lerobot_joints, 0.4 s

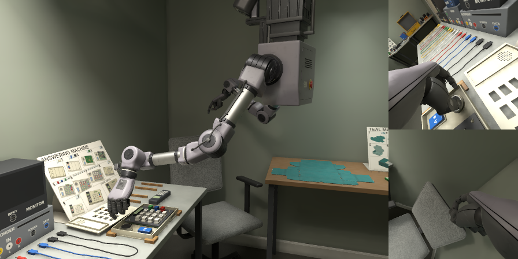R joints 34 28 99 28 -94 4, 590 -426 368, 0 0 -100, 100 0 0, 0, tips 33 78 94, 26 110 121, 5 40 64, -11 37 59, -27 36 54. L joints 17 28 58 -4 -78 91, 435 608 68, 2 -11 -99, 16 -98 12, 13, tips 15 -27 124, 22 -66 126, 5 -43 74, -11 -40 66, -27 -38 59. Torso joints 730. Base. Camera -395 1333 543, 55 -82 -14, -83 -56 -1
{"right_j1.pos": 33.8, "right_j2.pos": 28.2, "right_j3.pos": 98.6, "right_j4.pos": 28.3, "right_j5.pos": -94.2, "right_j6.pos": 4.2, "right_grip.pos": 0, "right_thumb_x.pos": 32.7, "right_thumb_y.pos": 77.8, "right_thumb_z.pos": 94.3, "right_index_x.pos": 26.4, "right_index_y.pos": 110.0, "right_index_z.pos": 121.2, "right_middle_x.pos": 5.0, "right_middle_y.pos": 40.0, "right_middle_z.pos": 63.8, "right_ring_x.pos": -11.2, "right_ring_y.pos": 37.3, "right_ring_z.pos": 59.1, "right_little_x.pos": -26.8, "right_little_y.pos": 36.1, "right_little_z.pos": 54.1, "left_j1.pos": 17.0, "left_j2.pos": 28.0, "left_j3.pos": 58.3, "left_j4.pos": -3.8, "left_j5.pos": -77.6, "left_j6.pos": 91.3, "left_grip.pos": 14, "left_thumb_x.pos": 15.0, "left_thumb_y.pos": -26.8, "left_thumb_z.pos": 124.3, "left_index_x.pos": 22.2, "left_index_y.pos": -66.1, "left_index_z.pos": 125.6, "left_middle_x.pos": 5.0, "left_middle_y.pos": -43.4, "left_middle_z.pos": 74.2, "left_ring_x.pos": -11.3, "left_ring_y.pos": -40.2, "left_ring_z.pos": 65.8, "left_little_x.pos": -27.1, "left_little_y.pos": -37.7, "left_little_z.pos": 59.5, "t1.pos": 729.6, "forward.pos": 0.0, "left.pos": 0.0, "turn_left.pos": 0.0}

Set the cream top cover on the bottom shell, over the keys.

{"right_j1.pos": 33.8, "right_j2.pos": 28.2, "right_j3.pos": 98.6, "right_j4.pos": 28.3, "right_j5.pos": -94.3, "right_j6.pos": 4.2, "right_grip.pos": 0, "right_thumb_x.pos": 32.6, "right_thumb_y.pos": 77.8, "right_thumb_z.pos": 94.3, "right_index_x.pos": 26.7, "right_index_y.pos": 110.0, "right_index_z.pos": 121.2, "right_middle_x.pos": 5.0, "right_middle_y.pos": 40.0, "right_middle_z.pos": 63.7, "right_ring_x.pos": -11.0, "right_ring_y.pos": 37.4, "right_ring_z.pos": 59.0, "right_little_x.pos": -26.6, "right_little_y.pos": 36.2, "right_little_z.pos": 54.0, "left_j1.pos": 16.9, "left_j2.pos": 28.0, "left_j3.pos": 58.4, "left_j4.pos": -3.7, "left_j5.pos": -77.7, "left_j6.pos": 91.2, "left_grip.pos": 13, "left_thumb_x.pos": 14.9, "left_thumb_y.pos": -26.7, "left_thumb_z.pos": 124.3, "left_index_x.pos": 22.6, "left_index_y.pos": -66.1, "left_index_z.pos": 125.6, "left_middle_x.pos": 5.0, "left_middle_y.pos": -43.5, "left_middle_z.pos": 73.7, "left_ring_x.pos": -11.5, "left_ring_y.pos": -40.2, "left_ring_z.pos": 65.0, "left_little_x.pos": -27.1, "left_little_y.pos": -37.7, "left_little_z.pos": 59.6, "t1.pos": 729.6, "forward.pos": 82.3, "left.pos": 40.0, "turn_left.pos": 0.2}
